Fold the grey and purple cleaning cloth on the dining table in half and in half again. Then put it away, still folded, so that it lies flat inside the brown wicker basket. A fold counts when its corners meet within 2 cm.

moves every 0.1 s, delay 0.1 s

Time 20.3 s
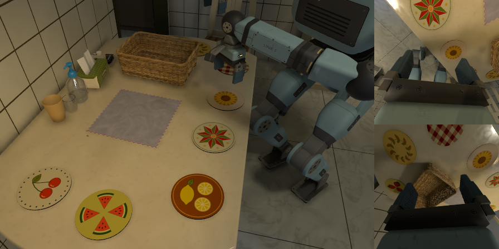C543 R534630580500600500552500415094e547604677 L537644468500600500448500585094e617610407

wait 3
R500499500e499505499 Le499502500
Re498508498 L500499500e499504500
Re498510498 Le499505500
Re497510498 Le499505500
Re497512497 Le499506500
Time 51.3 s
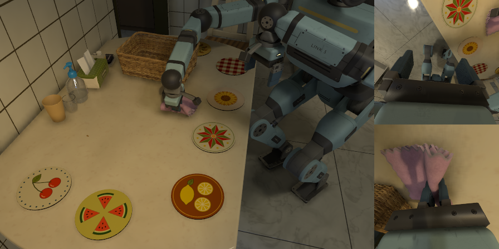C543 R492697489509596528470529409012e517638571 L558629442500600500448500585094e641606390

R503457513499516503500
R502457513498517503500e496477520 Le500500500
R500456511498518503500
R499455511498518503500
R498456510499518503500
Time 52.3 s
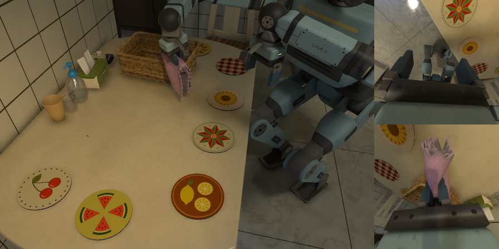C543 R492649504511598515419518444012e515612592 L559629442500600500448500585094e641606390

R497480539498518503500
R498486542499518503500
R498492544499518503500
R498496544499518503500
R499498545499518503500
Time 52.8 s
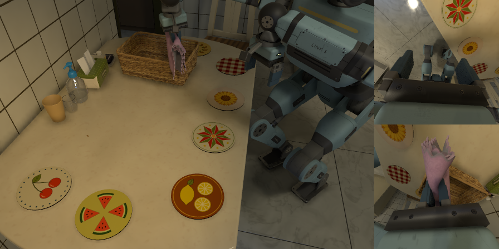C543 R491639525509599508404511474012e517609616 L559629442500600500448500585094e641606390

R499499545498518503500
R499500545498518503500
R499500545499518503500e515503544
R499500544499518503505
R499500543499518503500
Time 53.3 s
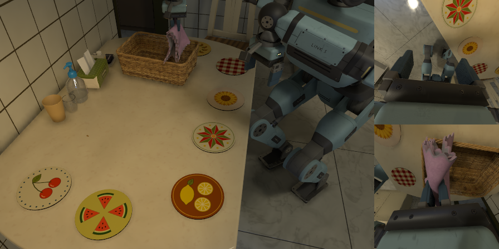C543 R491639550505600503400504507012e523611641 L558629443500600500448500585094e641606390

R499500540499516503500
R499500534499513503500
R500500520499508502500
R500500506500503500500
hold
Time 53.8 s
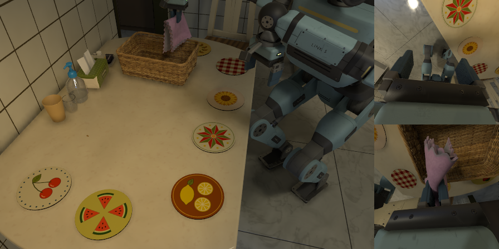C543 R491639569500600499405500533011e532615658 L559629443500600500448500585094e641606390

hold
hold
hold
hold
hold
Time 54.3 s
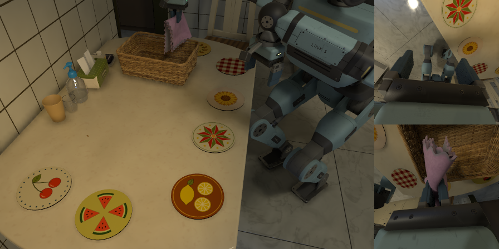C543 R491639569500600500406500533011e532615657 L559629443500600500448500585094e641606390

hold
hold
hold
hold
hold
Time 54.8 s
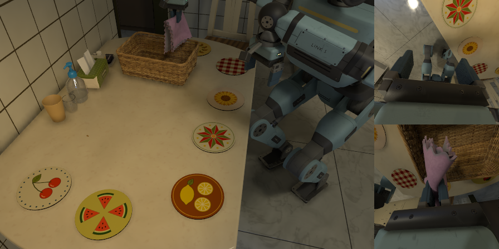C543 R491639569500600500406500533011e532615657 L559629442500600500448500585094e641606390

hold
hold
hold
hold
hold
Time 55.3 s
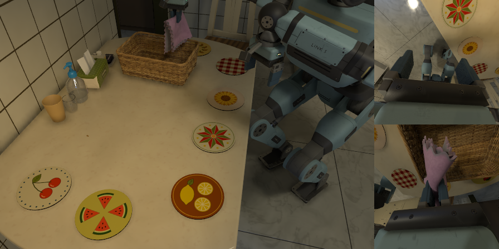C543 R491639569500600500406500533011e532615657 L559629443500600500448500585094e641606390

hold
hold
hold
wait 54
R499516500
R499532500500501500500
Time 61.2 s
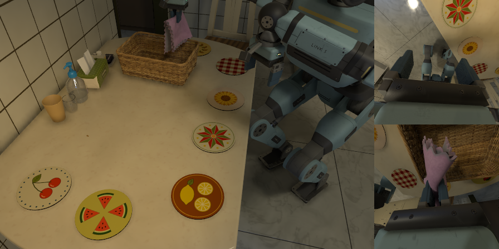C543 R491640569500600500406500533011e532615657 L559629442500600500448500585094e641606390

R498542500e501511504
R497543500e501508503
R493543501500501501500
R488542503
R481539506
